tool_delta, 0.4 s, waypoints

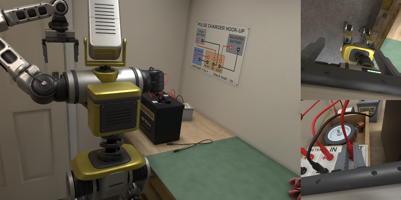R -57 643 1558, 74 34 58, 61 1 -79, 11. L -360 237 1040, 0 100 0, 89 0 45, 110. Base. Camera 754, 3 35 93, 100 -7 0

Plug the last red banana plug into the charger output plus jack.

R487500505500499500489 L502501501500500500500 B500500500
